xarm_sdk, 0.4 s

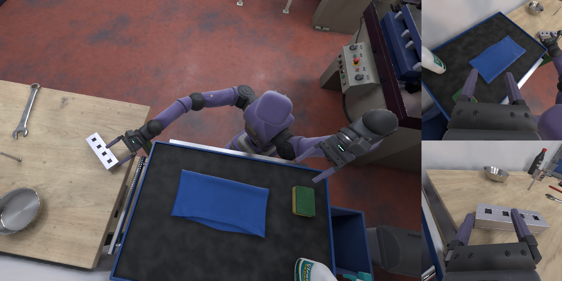R 708 -203 48, 99 5 -10, 8 -93 35, 68. L 289 245 313, 84 -5 -55, -6 -100 0, 50. Camera 590 200 769, -28 -31 -91, -82 58 5
right.set_servo_cartesian([708.3, -203.2, 48.4, 105.3, -68.6, 78.7])
right.set_gripper_position(850)
left.set_servo_cartesian([288.9, 244.9, 312.7, 180.0, -56.9, -3.4])
left.set_gripper_position(623)

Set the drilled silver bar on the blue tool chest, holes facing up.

right.set_servo_cartesian([701.3, -217.9, 49.1, 111.2, -69.7, 69.6])
left.set_servo_cartesian([288.2, 245.4, 312.7, 180.0, -56.9, -3.4])
